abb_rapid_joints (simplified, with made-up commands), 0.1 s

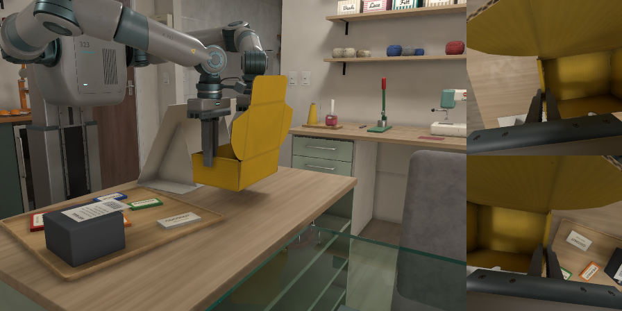R joints 99 21 -114 81 102 -71 57, 686 -111 127, -1 0 -100, -1 -100 0, 9. L joints 99 19 -115 79 103 -71 55, 691 109 127, -1 0 -100, -1 -100 0, 9. Torso joints 700. Base. Camera 1233 -872 345, -52 83 -21, 85 53 0
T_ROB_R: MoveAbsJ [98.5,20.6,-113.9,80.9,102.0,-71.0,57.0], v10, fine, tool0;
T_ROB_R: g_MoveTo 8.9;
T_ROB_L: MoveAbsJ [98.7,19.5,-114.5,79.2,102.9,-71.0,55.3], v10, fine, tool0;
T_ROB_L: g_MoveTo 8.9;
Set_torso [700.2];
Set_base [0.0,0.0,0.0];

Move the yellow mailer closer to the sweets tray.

T_ROB_R: MoveAbsJ [95.1,19.9,-115.3,80.0,99.3,-67.9,57.4], v300, fine, tool0;
T_ROB_R: g_MoveTo 6.1;
T_ROB_L: MoveAbsJ [95.4,18.7,-116.2,78.1,100.6,-67.5,55.8], v300, fine, tool0;
T_ROB_L: g_MoveTo 6.4;
Set_base [-0.1,0.0,0.0];
